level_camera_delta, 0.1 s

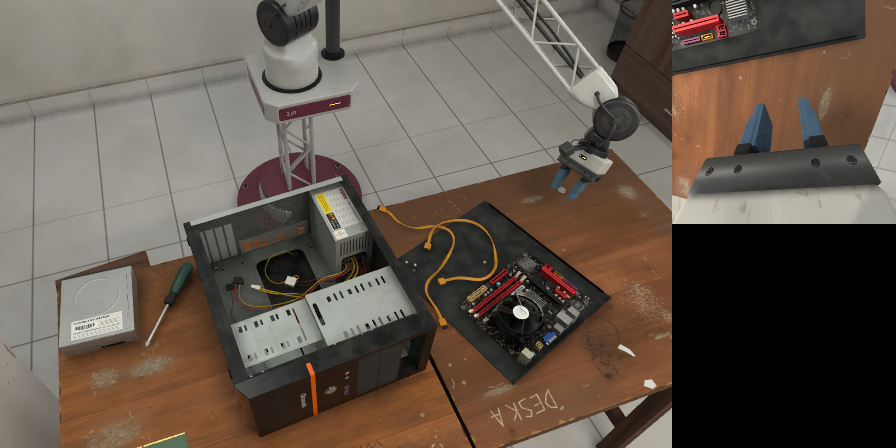R 535 940 898, -40 86 -32, -63 1 78, 35. Camera 1034, 0 76 64, 100 0 0

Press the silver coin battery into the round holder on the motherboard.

R521506546494500508497
